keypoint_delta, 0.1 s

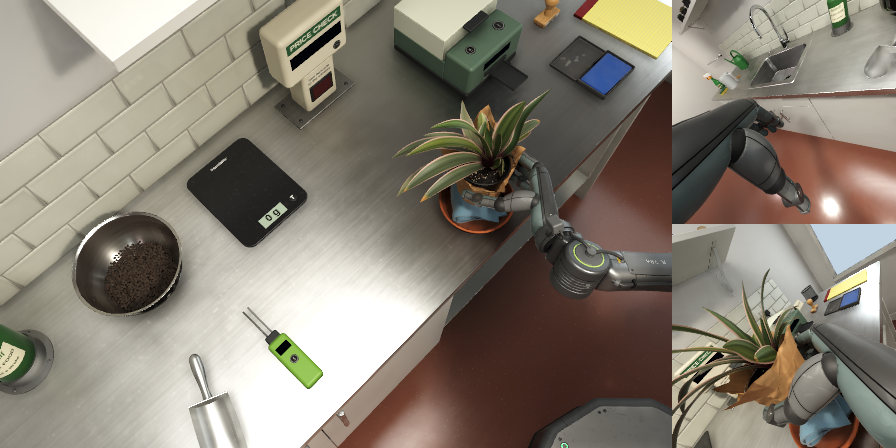R 192 968 549, -83 26 49, 51 0 86, 85, tips 18 4 148, 25 110 149, 5 105 150, -15 102 145, -32 104 130. L -79 884 -274, 0 100 0, 100 0 -2, 114, tips 18 13 147, 25 -124 148, 5 -124 149, -15 -125 145, -33 -123 122. Camera 2009, -7 90 42, 100 8 0

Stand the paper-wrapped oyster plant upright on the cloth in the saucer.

R501500500507501512493501489t501521500i500489501m500490499 L500500500500500500500500500
